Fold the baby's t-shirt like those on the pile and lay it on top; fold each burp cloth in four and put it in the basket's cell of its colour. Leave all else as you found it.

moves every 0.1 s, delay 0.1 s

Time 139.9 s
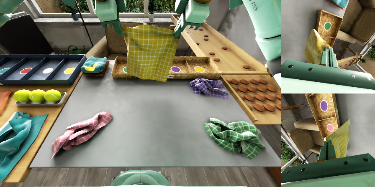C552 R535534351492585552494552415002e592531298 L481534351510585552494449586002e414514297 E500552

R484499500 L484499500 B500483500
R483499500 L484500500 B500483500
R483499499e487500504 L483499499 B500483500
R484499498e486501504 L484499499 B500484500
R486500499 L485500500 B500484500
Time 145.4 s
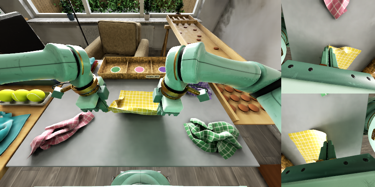C552 R520585293490599499500499400002e595550296 L465586297511599499499502600002e389536286 E500552

R500511480493499500500 L500510480493501500500
R500511480493499500500 L500509480493501500500
R500509482493499500500 L500508482493501500500
R500505488 L500505488
hold
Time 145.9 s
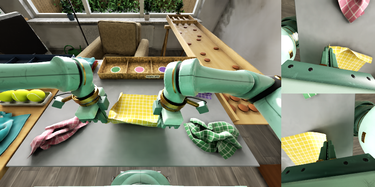C551 R520591283490599486501487401002e595555295 L465591287510598486501514599002e388539286 E500552

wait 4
R500500500
hold
hold
R501500499
hold
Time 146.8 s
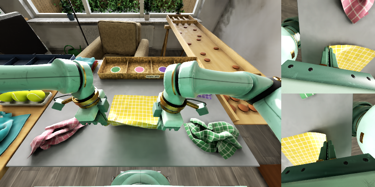C551 R520591282490598485501485401002e595555295 L465592286510598485501515599002e388540286 E500552

hold
R502490508e501495501 L502492506
R504482517 L504486512
R506481521 L505486516500500501500
R505487521 L504490516
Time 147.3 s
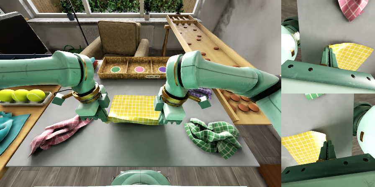C552 R521587287490598485501485401002e596553295 L466588289510598485501515599002e389538287 E500552

R504493521499500500500 L503494517499500500500
R503498522498500499500 L502498518498500500500
R503500523498500499500 L502500519498500500500
R503501524498500500500e498504500 L502501520498500500500
R503501524498500500500e498506500 L502501520498500500500
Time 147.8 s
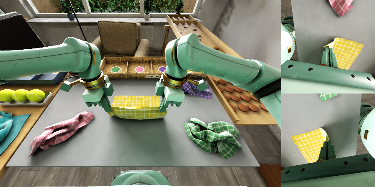C552 R523584298491598482501482402002e597549295 L468586299510598482501518598002e393536290 E500552

R503502524498500500500 L501502520498500500500
R502504523497500500500 L501505520497500500500
R502507523496500500500 L501507520496501500500
R502511524495499500500 L502511520495501500500
R502515524495499500500 L501514521495500500500
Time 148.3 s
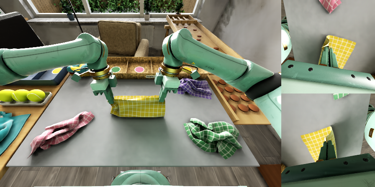C551 R524587311490596476502476403002e595552296 L469589310510596475502524597002e398538293 E500552

R502518522495499500500 L500516520495500500500
R502518520496500500500 L500515518496500500500
R501518518496500500500 L500515515496501500500
R501518516496500499500 L500514514496501500500
R501517515496499499500 L500514513496500501500
